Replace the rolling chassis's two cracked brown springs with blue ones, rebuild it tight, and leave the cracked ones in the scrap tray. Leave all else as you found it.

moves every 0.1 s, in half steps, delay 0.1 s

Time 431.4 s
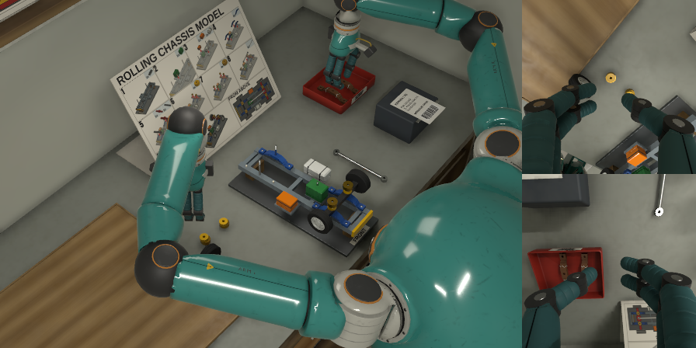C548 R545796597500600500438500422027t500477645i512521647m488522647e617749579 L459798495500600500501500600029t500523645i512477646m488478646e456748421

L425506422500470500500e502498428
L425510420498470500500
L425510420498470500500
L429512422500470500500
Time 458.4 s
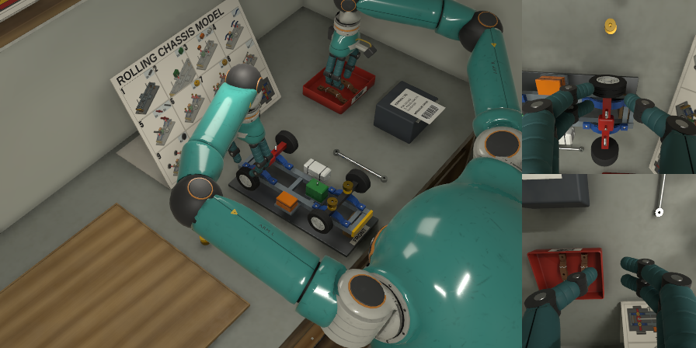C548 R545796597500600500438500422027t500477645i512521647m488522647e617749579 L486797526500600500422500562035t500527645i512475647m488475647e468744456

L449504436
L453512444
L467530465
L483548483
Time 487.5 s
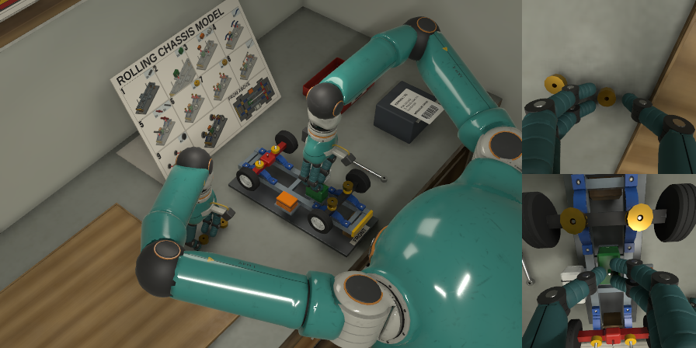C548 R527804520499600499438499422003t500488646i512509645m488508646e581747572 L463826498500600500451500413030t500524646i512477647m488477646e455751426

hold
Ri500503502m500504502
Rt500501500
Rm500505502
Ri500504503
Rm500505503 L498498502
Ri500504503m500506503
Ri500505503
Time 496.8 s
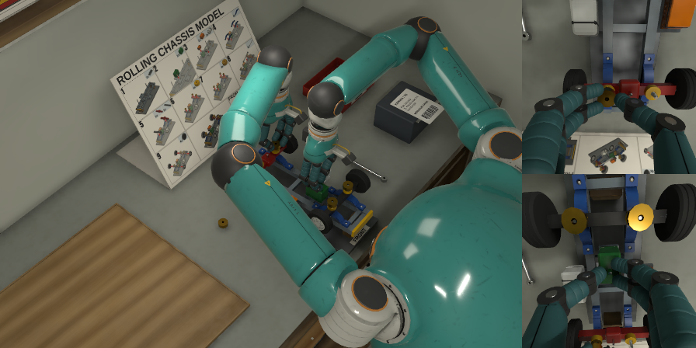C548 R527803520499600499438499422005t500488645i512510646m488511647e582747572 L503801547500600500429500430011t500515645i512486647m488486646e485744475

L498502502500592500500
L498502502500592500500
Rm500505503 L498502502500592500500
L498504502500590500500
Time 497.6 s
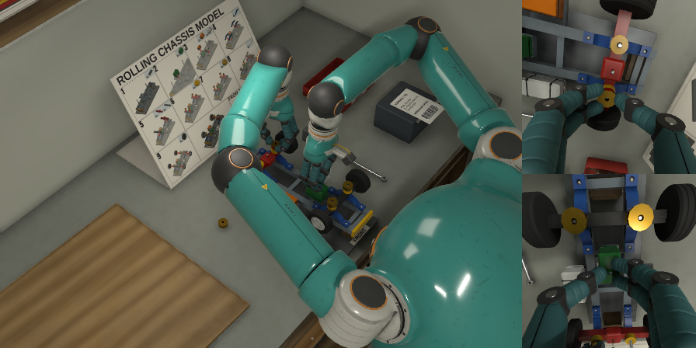C548 R527803520498600499438498422005t500488645i512510646m488511647e582747572 L503801548500600500417501555011t500515645i512486646m488486646e484748476

L498504502500592500500
L500502502500592500500
L500502500500590500500
L500502500500592500500
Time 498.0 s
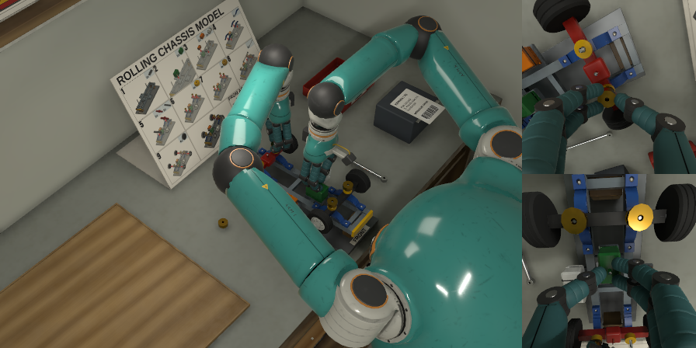C548 R527803520498600499438498422005t500488645i512511647m488510647e582747572 L504801548500600499470501595011t500515645i512486646m488487645e485748476

L500502500500592500500
L498504500500592500500
Ri500512505 L498504500500592500500
L498502500500592500500
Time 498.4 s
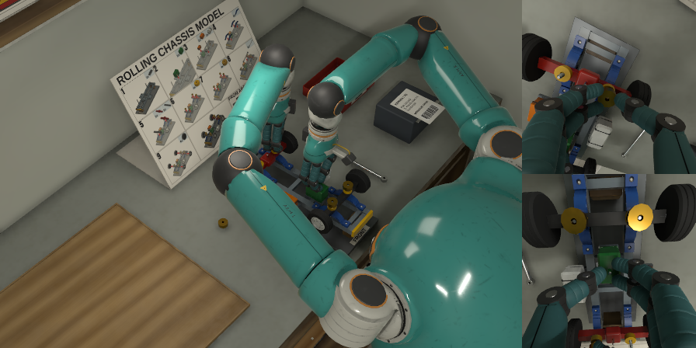C548 R527803520498600499438498421005t500488645i512511647m488510647e582747572 L504801548499600500537501593011t500515645i512486646m488487645e485750476

Ri500511504 L498502500500590498500
L498504500500590498500
L498504500500590500500
L498504498500592500500
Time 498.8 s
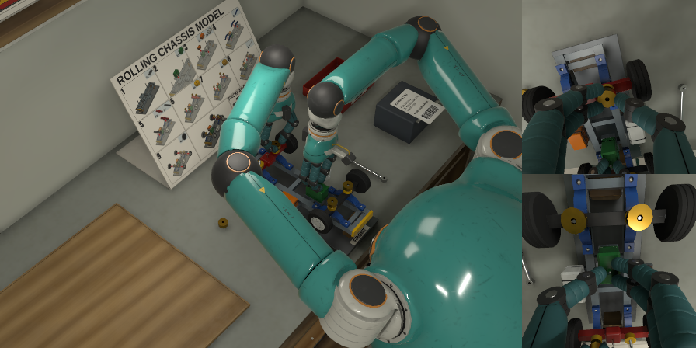C548 R527803520499600499438498422005t500488645i512511647m488510647e582747572 L504801548500600500587500549011t500515645i512486646m488487645e484751476

Rm500505502 L498504498500592500500
L498502500500592500500
Ri500511504 L498502500500590500500m500514494
L498502500500592498500
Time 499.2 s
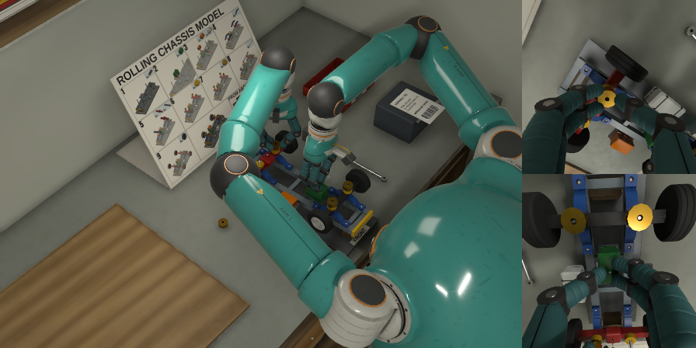C548 R527803520499600499438498422005t500488646i512511647m488510647e582747572 L504801547499600500598501482011t500515645i512486646m488487645e484752476

L496502500500592498500
L496502500500592500500
L496502500500590500500
Ri500510504 L496502500498590500500
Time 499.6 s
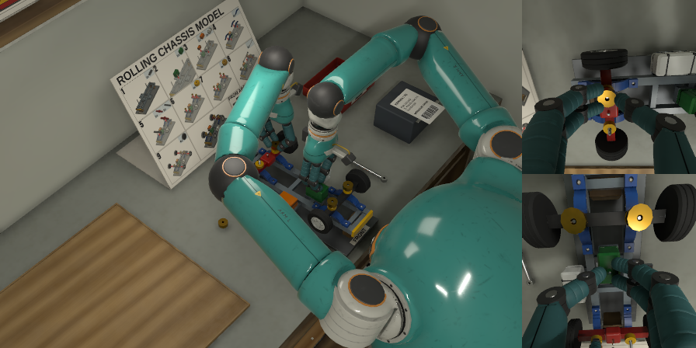C548 R527803520499600499438498422005t500488646i512511647m488510647e582747572 L504801547500600501565500424011t500515645i512486646m488487645e483753476

L496504500498590500500
L496504500500574500500
L496504500500552500500
L496504502500528500500
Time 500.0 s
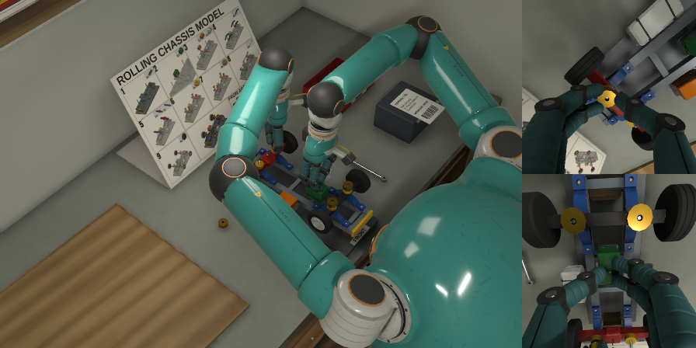C548 R527803520499600499438498422005t500488646i512511647m488510647e582747572 L504801547500600500508500400011t500515645i512486646m488487645e483754476

hold
Rm500506502
hold
L498502500
L498498500
Ri500509504 L498494500
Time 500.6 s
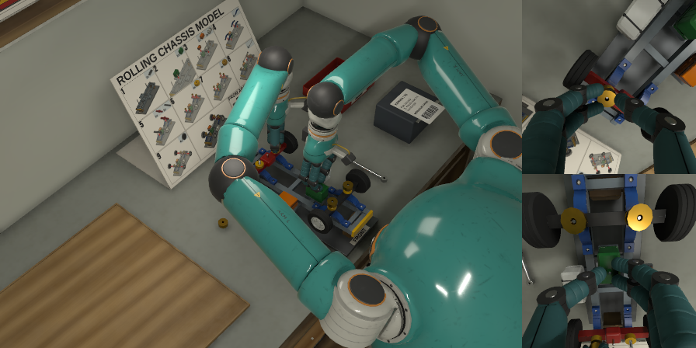C548 R527803520499600499438498422005t500488646i512511647m488510647e582747572 L503801547500600500495500400011t500515645i512486646m488487645e483754476

hold
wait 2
L498496500t500489496i500511496m500507498
L498494500t500501500i500501500m500501500
L498490502500496500500t500502500i500499500m500499500
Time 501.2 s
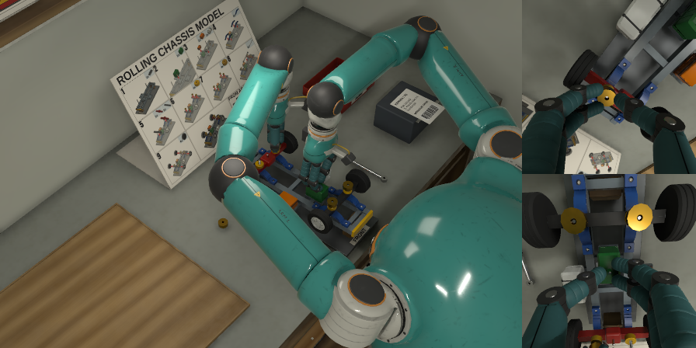C548 R527803520499600499438498422005t500488646i512511647m488510647e582747572 L503801547500600500496500400011t500514645i512485647m488487646e483753476

L498488502500488500500t500503500i500498499m500498499
L500492500500470500500t500504500i500497499m500496500
Ri500508504 L500496500500450500500t500505500i500495499m500495500
Rm500506502 L500498502500424500500t500504500i500496500m500495501
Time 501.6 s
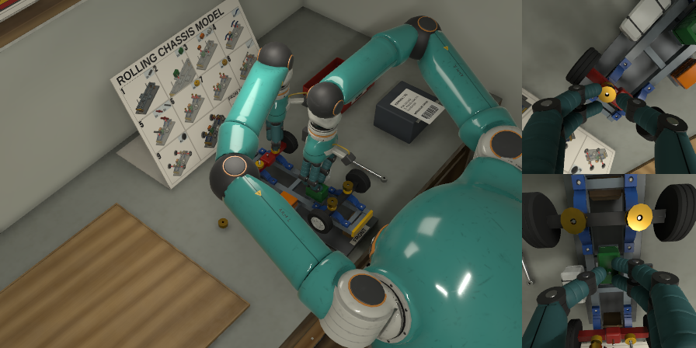C548 R527803520499600499438498422005t500488646i512511647m488510647e582747572 L503799547500600500507500400017t500517645i512483647m488485645e483752476

L502500504500400500500t500503500
L502502504500390500500
Rt500501500 L500502504500388500500
L498502504500390500500m500499500
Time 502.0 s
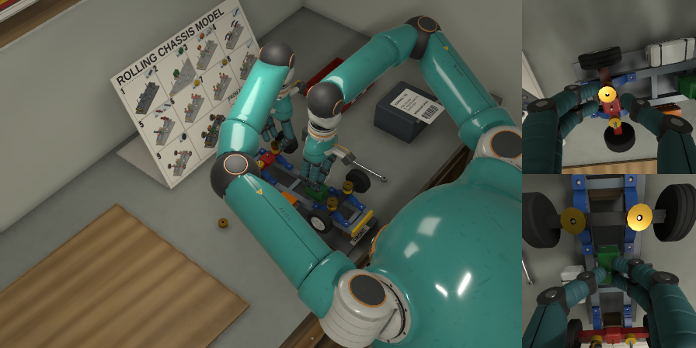C548 R527803520499600499438498422005t500488646i512511647m488510647e582747572 L504798547500600500568500427025t500522645i512479646m488480646e484751476

L500502504500388500500
L500500502500390500500
L500500502500390500500
L498502504500388500500
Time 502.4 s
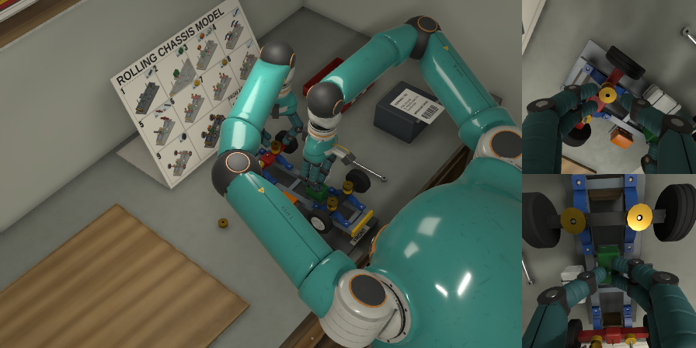C548 R527803520499600499438498422005t500488646i512511647m488510647e582747572 L504798548500600500600500500026t500522645i512479647m488479646e484750476

L496502504500390500500
L496500502500390500500e500488496
L498500502500390500500e502486498
L498502502500388500500
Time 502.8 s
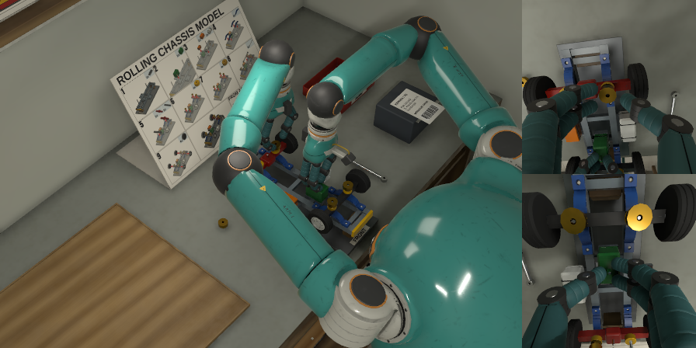C548 R526803520499600499438498422005t500488646i512511647m488510646e582747572 L504798548500600500567500574026t500522645i512479647m488479646e485749476

L496500504500388500500
Rt500501499i500508503 L494504502500388500500
L496502500500388500500
L496502500500388500500
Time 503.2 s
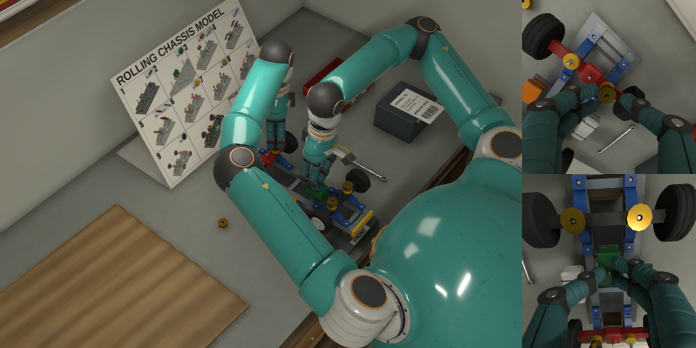C548 R527803520499600499438498422005t500488646i512511647m488511646e582747572 L503798548500600500490500600026t500522645i512479647m488479646e485747476

L496502500500390500500
Rt500502500i500507504 L496500500500388500500
Ri500504502m500503501 L496500498500388500500
Rt500505498i500498500m500498500 L498500498500388500500
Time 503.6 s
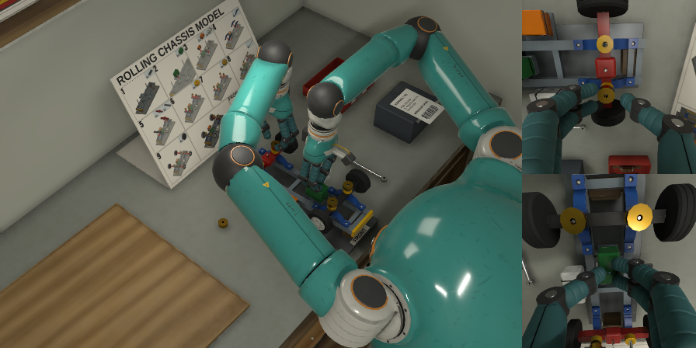C548 R527804520499600499438498422006t500488645i512511646m488511646e582747572 L503798548500600500420500560026t500522645i512479647m488479646e485746476

Rt500508496i500495498m500495498 L500500500500390500500
L500502500500388500500
Ri500495498m500495498 L500504498500388498500
Rt500511495i500493498m500494498 L500506498500388498500
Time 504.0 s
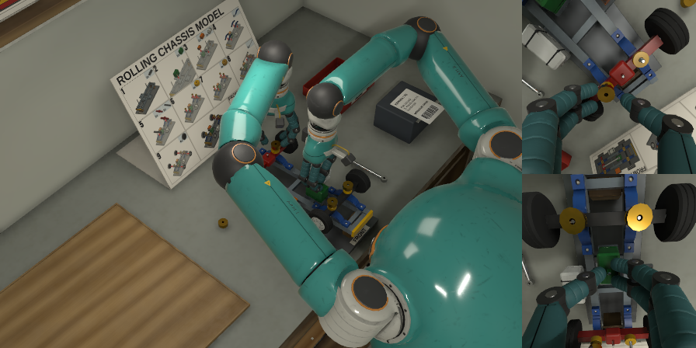C548 R527804520499600499438499422003t500489645i512509645m488508645e581747572 L503798548500600500402500481026t500522645i512479647m488479646e485743475

Rt500514493i500492497m500492497 L500508500500394500500
Rt500515493i500492497m500492497 L500506500500412500500
Rt500513494m500495498 L500506498500436500500
Rt500510496i500498500m500498500 L498510498500466500500e502492498
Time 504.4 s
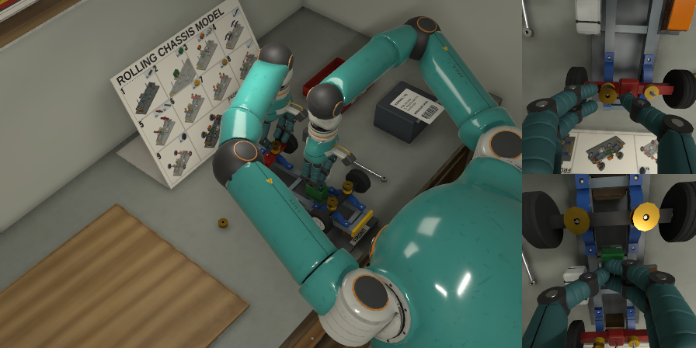C548 R527804521500600500438500422000t500493643i512502642m488502642e582747572 L503800547500600500442500418026t500522645i512479647m488479646e485742475

R496512494t500508497i500499500m500499500 L498514498500488500500
Rt500507498i500501501m500501501
Rt500506498i500502501m500502501
Rt500504499i500503502m500503502
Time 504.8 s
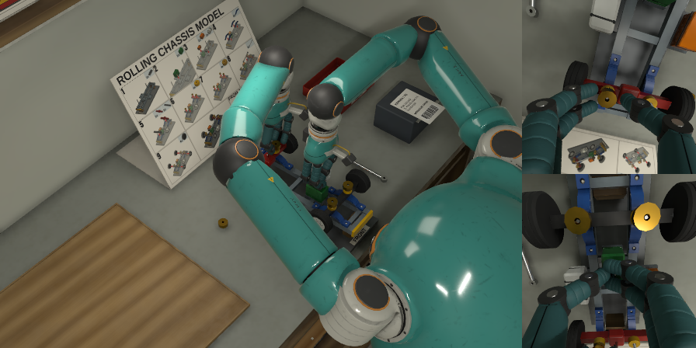C548 R527804521500600500438500422000t500493643i512502642m488501643e582747572 L503801547500600500456500410026t500522645i512479647m488479646e485741474

Rt500503500i500504502m500504502
Rt500502500 Lt500497500i500504500m500504500
Rt500501500i500505502m500505502 Lt500496500i500505500
Rt500501500i500505502m500505502 Lt500496500i500505500m500504500
Lt500496500i500505500m500504500
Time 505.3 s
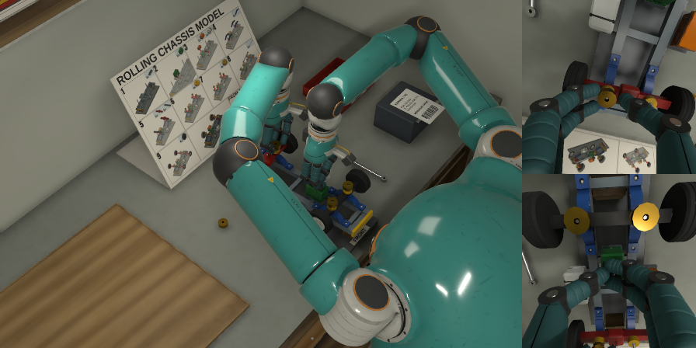C548 R527804521500600500438500422000t500492643i512503643m488503643e581747572 L503801547500600500456500410020t500519645i512482647m488482646e485741474

Rt500501500 Lt500496500i500501500m500505500
Rt500502500i500504502m500504502 L498502500t500496500
Ri500503502m500503502 Lt500495498i500505498m500503498
Lt500486494i500513495m500510496
Lt500482491i500517493m500514494
hold
Ri500504502m500504502 Lt500482492i500516494m500514495
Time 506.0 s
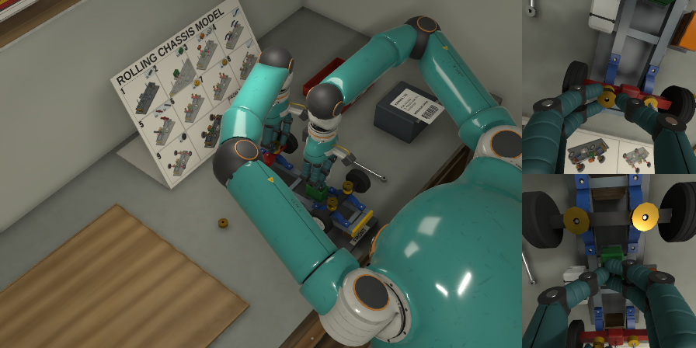C548 R527804521500600500438500422000t500492644i512503643m488503643e581747572 L503801547500600500456500410013t500515645i512485646m488486646e485741474

Rt500502500
Rt500501500
Ri500505502m500505502 Lt500482491
hold
L498500500500504500500
Rt500502500i500504502m500504502 L498500500500524500500
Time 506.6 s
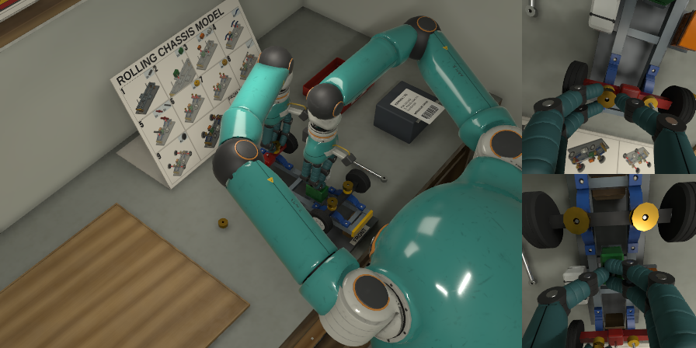C548 R527804521500600500438500422000t500491643i512503643m488503643e581747572 L503802547500600500456500410012t500515645i512485646m488486646e485741474

Rt500503500i500503502m500503502 L498500500500548500500
Rt500504499 L498500502500576500500
L498500502500600500500
Rt500503499 L498500502500610500500
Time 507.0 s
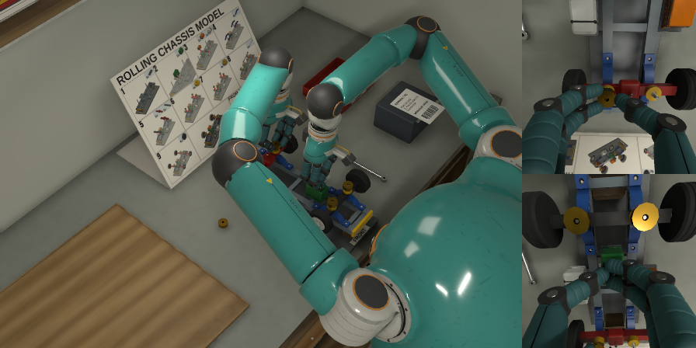C548 R527804521500600500438500422000t500492644i512504643m488503643e581747572 L503802547500600500428500431012t500515644i512485646m488486646e485742475

Rt500502500i500504502m500504502 L498500502498612500500t500481491i500518493m500514494
Rt500501500 L498500502498612500500t500478489i500520492m500516493
L498500502500612500500t500476487i500522490m500518491
L498500502500612500500
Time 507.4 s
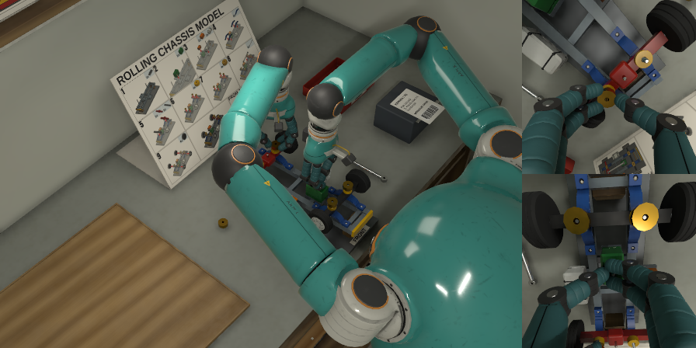C548 R527804521500600500438500422000t500492644i512503643m488503643e581747572 L503802548500600500400500506012t500515644i512485646m488487646e485745475

Ri500505502m500505502 L498500502500612500500m500518492
L498500502500612500500
L498500500500612500500
L498500500500612500500
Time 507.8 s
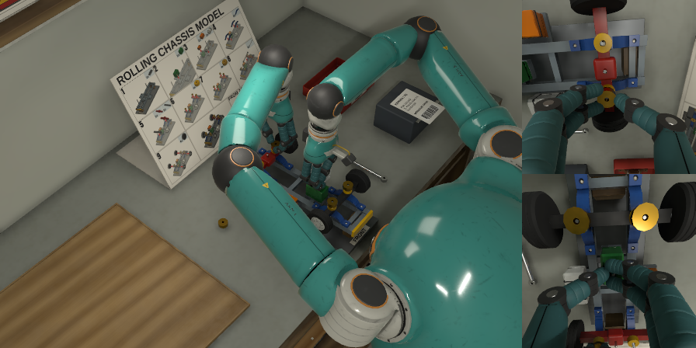C548 R527804521500600500438500422000t500492644i512504643m488504643e581747572 L503802548500600499438501578011t500514644i512485646m488487646e485747476

Rt500502500i500503502m500503502 L498500500502612500500
Rt500503499 L498500500502612500500
Ri500502501m500502501 L498500500500612500500
L498500500500612500500
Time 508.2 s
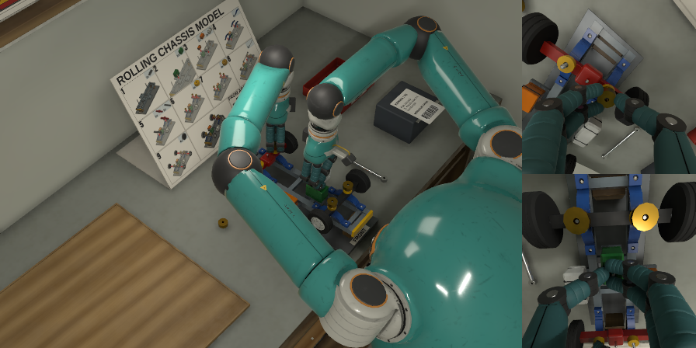C548 R527804521500600500438500422000t500491644i512504643m488503643e581747572 L504802548500600500517500599011t500514644i512486646m488487646e484749476

L498500500500612500500
L498500500502612500500
Rt500505499i500502501m500502501 L498500500502614500500
Ri500501501m500501501 L498500500500612500500
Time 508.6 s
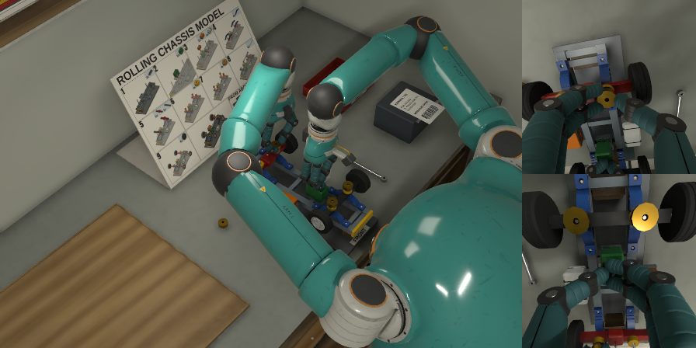C548 R527804521500600500438500422000t500491643i512504643m488503643e581747572 L504802548499600500584501554011t500514644i512486646m488487646e484751476

Rt500505498 L498500500500612500500
L496500500500612498500
Ri500502501m500502501 L496500500500612498500
Rt500504499 L498500500500612500500
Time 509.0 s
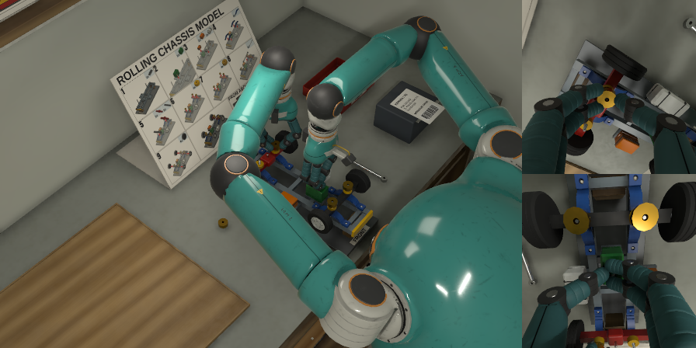C548 R527804521500600500438500422000t500491643i512503643m488503643e581747572 L504802547500600500596500473011t500515644i512486646m488487646e483752476

Rt500505499 L498500500500612500500
L496500500500612498500
L496500500500608498500
L498500500500590500500
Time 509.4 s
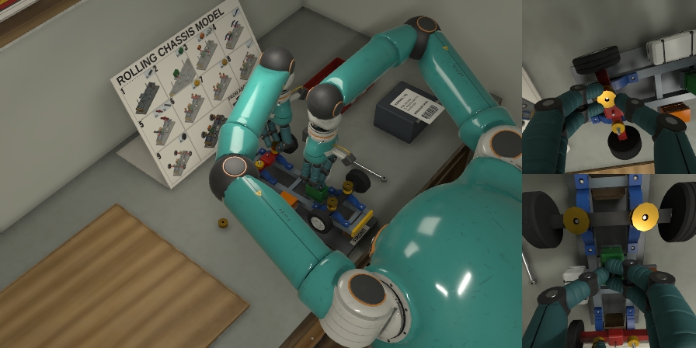C548 R527804521500600500438500422000t500492643i512504643m488503643e581747572 L504802547500600500545500411011t500515644i512486646m488487646e483753476

L498500500500564500500
L498500500500534500500
Rt500504499 L498500500500512500500
hold
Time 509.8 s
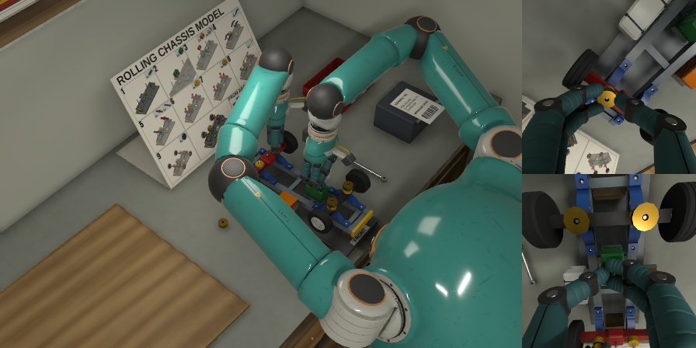C548 R527804521500600500438500422000t500492644i512504643m488504643e581747572 L503802547500600500497500400011t500515644i512486646m488487646e483754476

Rt500503499
Lt500482491i500517493m500513494
Lt500494497i500506498m500505498
Rt500504499 L498498500t500501500i500499500m500499500
L498492500500496500500t500502500i500498500m500498500
Rt500505498i500501501m500501501 L500486500500490498500t500502500i500497500m500497500
L500484500500472498500t500503500i500497500m500497500
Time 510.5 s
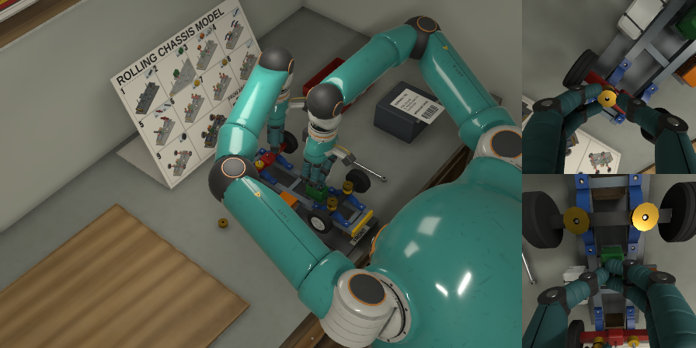C548 R527804521500600500438500422000t500492643i512504643m488504643e581747572 L503801547500600500497500400016t500517645i512483647m488485646e483753476

L500488500500450500500t500502500i500496500m500496500
L500494500500422500500t500503500m500496500
L500500500500400500500t500502501
L500502502500392500500t500502501
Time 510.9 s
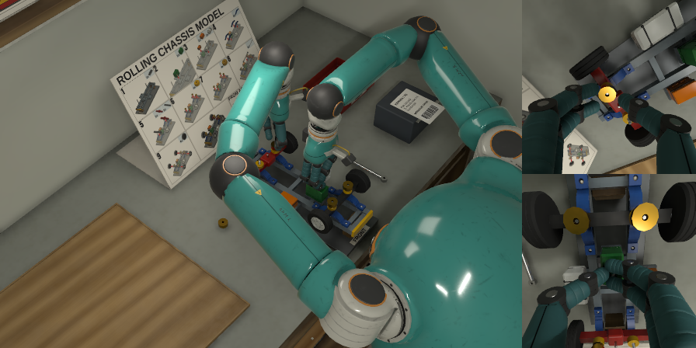C548 R527804521500600500438500422000t500491643i512503643m488503643e581747572 L504798547500600501533500406022t500520645i512480647m488481646e483752476

L500502504500390500500t500502501m500499501
L500500502500388500500m500499501
L498500502500388500500
L498502502500390498500e502488500
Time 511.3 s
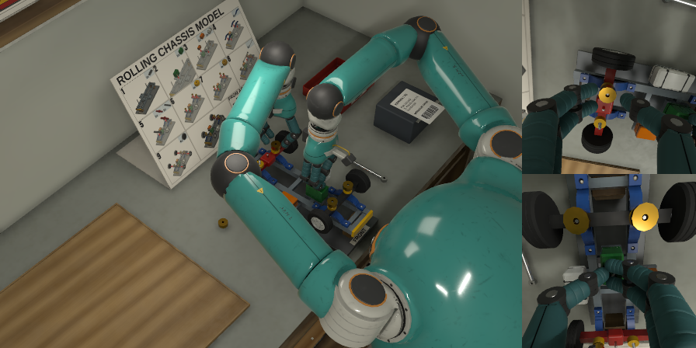C548 R527804521500600500438500422000t500491643i512503643m488503643e581747572 L504798547500600500592501460026t500522646i512479647m488479647e484751476

L498502502500390498500
L496500502500388500500
L496500502500388500500
L498500502500388500500
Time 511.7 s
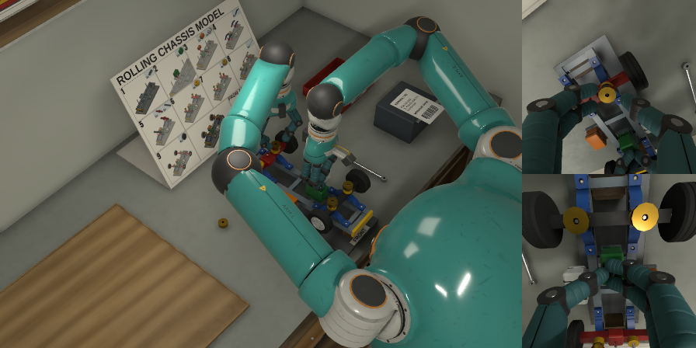C548 R527804521500600500438500422000t500491643i512503643m488503643e581747572 L504798548500600500591500541026t500522646i512479647m488479647e484749476

L498500502500390500500
L496500502500388500500
L496500500500388500500
L496500500500388500500
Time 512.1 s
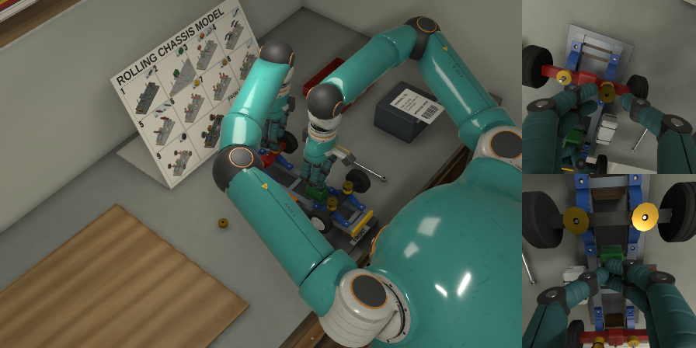C548 R527804521500600500438500422000t500491643i512503643m488503643e581747572 L504798548500600500531500595026t500522646i512479647m488479647e485747476

L496502500500390500500
L494502500500390500500
L494500499500388500500
L496500498500388500500
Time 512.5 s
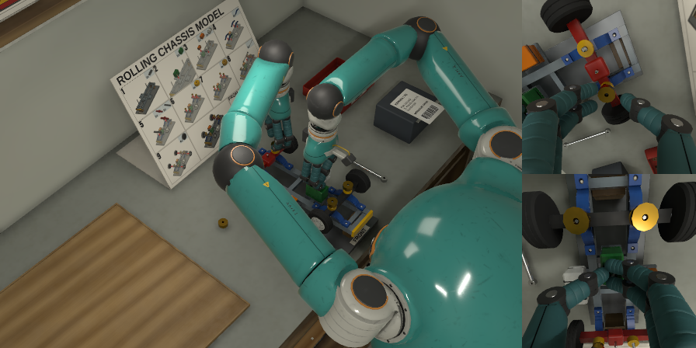C548 R527804521500600500438500422000t500491643i512503643m488503643e581747572 L503798548500600500451500587026t500522646i512479647m488479647e485746476

L498500498500388500500
L498502498500388500500
L498502498500388498500
L500502498500388498500
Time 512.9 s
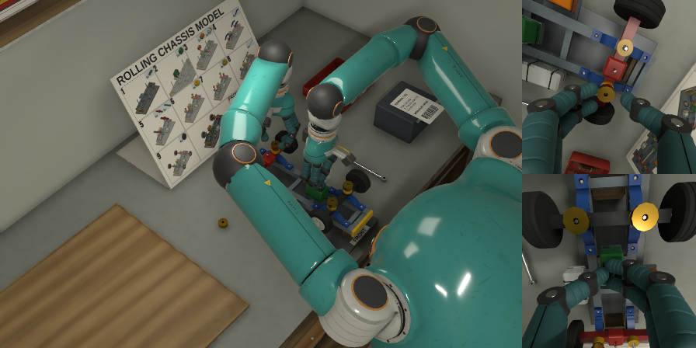C548 R527804521500600500438500422000t500491643i512503643m488503643e581747572 L503798548500600500403500523026t500522646i512479647m488479647e485744475

L498504498500388500500
L500506498500388500500e502484496
L500506498500392500500
L500506498500412500500
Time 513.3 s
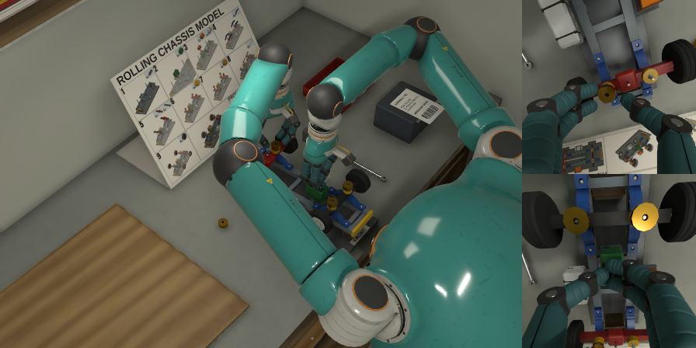C548 R527804521500600500438500422000t500491643i512503643m488503643e581747572 L503799547500600500418500443026t500522646i512479647m488479647e486741475

Rt500506498i500501501m500501501 L500504500500436500500
L498510500500464500500
L498512500
L498510500
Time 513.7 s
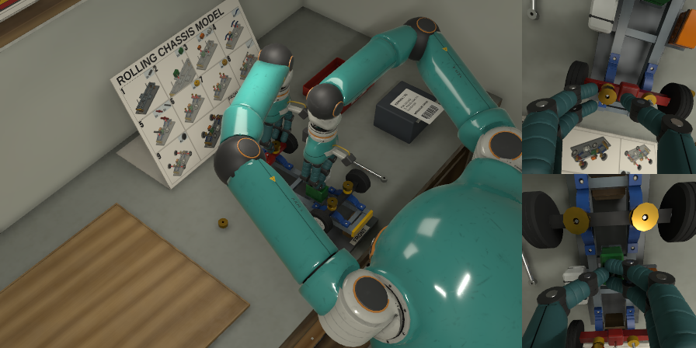C548 R527804521500600500438500422000t500491643i512503643m488503643e581747572 L503800547500600500455500411026t500522646i512479647m488479647e486740474

L498504500
hold
hold
Lt500495500i500505500m500506500
hold
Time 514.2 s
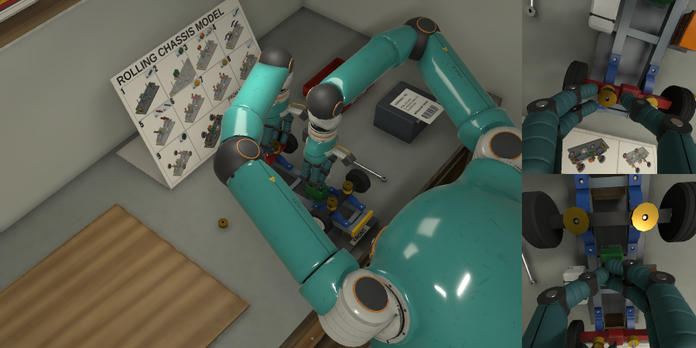C548 R527804521500600500438500422000t500491643i512503643m488503643e581748572 L503801547500600500456500410026t500522646i512479647m488479647e486740475

Lt500495500i500505500m500506500
Lt500495500i500505500m500506500
Rt500505498 Lt500495500i500501500m500501500
Lt500490496i500508497m500508497
Lt500481490i500516493m500516493
